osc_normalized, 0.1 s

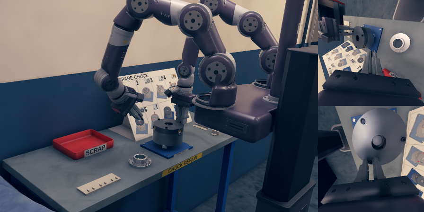R 355 -36 123, -1 0 -100, 100 5 -1, 17. L 374 208 191, 2 -71 -71, -2 71 -71, 4. Base. Camera -486 1050 616, 64 -71 -30, -73 -68 7

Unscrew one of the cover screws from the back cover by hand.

[0.002, 0.000, 0.003, 0.002, 0.000, -0.338, 0.63, 0.000, 0.000, 0.000, 0.000, 0.000, 0.000, 1.00, 0.000, 0.000, 0.000]
